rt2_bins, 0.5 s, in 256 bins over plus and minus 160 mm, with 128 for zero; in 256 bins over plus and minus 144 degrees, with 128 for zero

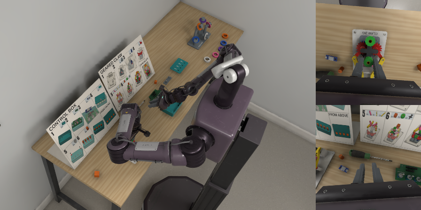R 435 -216 117, 69 17 -71, 23 -97 -1, 19. L 416 53 96, 0 0 -100, 9 100 0, 25. Base. Camera 35 914 1674, 18 -58 -79, -88 -45 13

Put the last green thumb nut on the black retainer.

0 128 128 128 128 128 128 212 127 128 126 128 128 128 254 128 128 128
